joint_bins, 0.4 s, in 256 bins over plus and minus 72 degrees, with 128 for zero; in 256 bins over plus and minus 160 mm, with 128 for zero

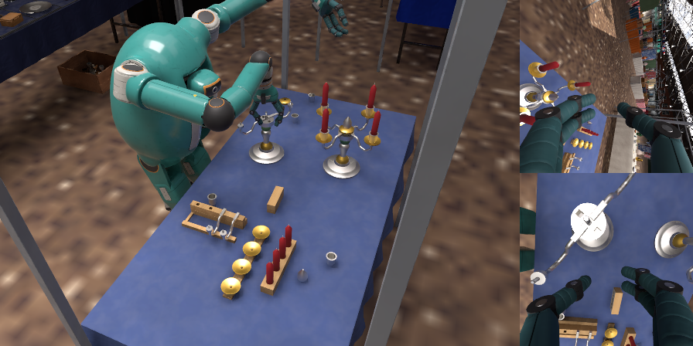R joints 91 31 -68 108 -96 92 -100, 370 32 980, 9 5 -99, 96 26 10, 42, tips 0 -30 146, 12 29 147, -12 29 147. L joints 78 87 -41 107 -84 46 -3, 558 234 1276, 75 -52 -42, 19 -43 88, 30, tips 0 24 145, 12 -23 147, -12 -23 146. Torso joints 487. Base. Camera 872 -1184 1883, -31 69 -66, 92 39 -2

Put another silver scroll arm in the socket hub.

119 146 129 144 127 127 153 85 128 128 128 128 128 128 128 128 128 128 128 128 128 128 128 128 62 128 128 128 128 128 128 128 128 128 128 128 128 128
